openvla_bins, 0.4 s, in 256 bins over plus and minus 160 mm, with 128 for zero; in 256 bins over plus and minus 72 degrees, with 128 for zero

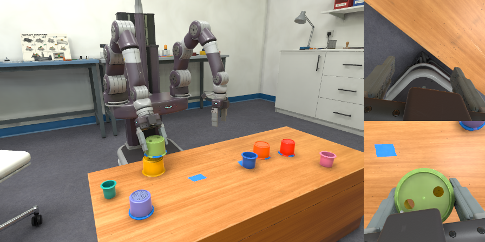R -107 97 884, 31 94 -13, -82 20 -54, 81. L 197 2 1157, 2 95 31, -57 27 -78, 94. Base. Camera 486, -2 -95 -31

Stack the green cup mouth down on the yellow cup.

121 136 134 128 129 128 198 128 128 128 128 128 128 255 128 128 128
